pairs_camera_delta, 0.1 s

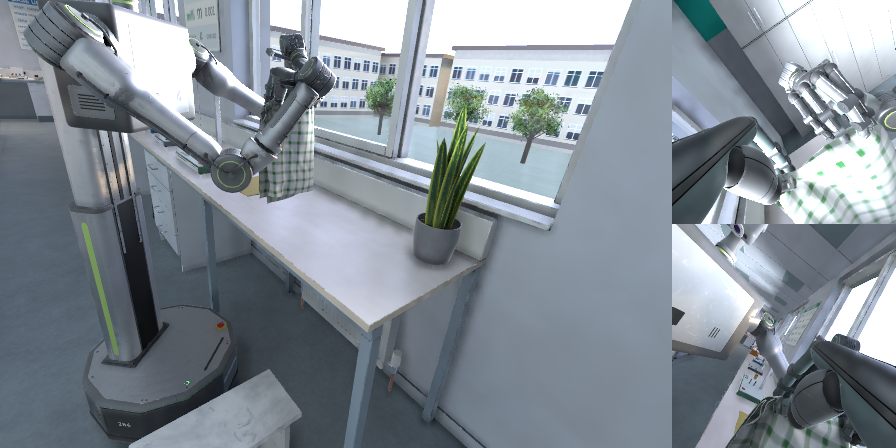R -207 -380 1008, -49 43 76, -33 -89 30, 0, tips 17 47 148, 26 62 149, 10 62 151, -15 57 145, -32 59 130. L -99 -412 1096, 2 98 18, -61 -13 78, 0, tips 20 -45 149, 26 -62 150, 6 -60 150, -15 -57 145, -32 -60 129. Camera 1380, 9 -91 -41

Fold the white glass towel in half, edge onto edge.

R: position x=-3 y=+22 z=+9 thumb thumb_x=+6 thumb_y=+41 thumb_z=-21 index index_x=-3 index_y=-22 index_z=-10 middle middle_x=-4 middle_y=-16 middle_z=-9 ring ring_x=+0 ring_y=+1 ring_z=+0 little little_x=-1 little_y=+0 little_z=+0 | L: position x=-2 y=+21 z=+9 rotation rx=+0.1 ry=+0.1 rz=-0.1 grip=+1 thumb thumb_x=+4 thumb_y=-43 thumb_z=-22 index index_x=-4 index_y=+26 index_z=-12 middle middle_x=-1 middle_y=+13 middle_z=-8 little little_x=+0 little_y=+0 little_z=+0
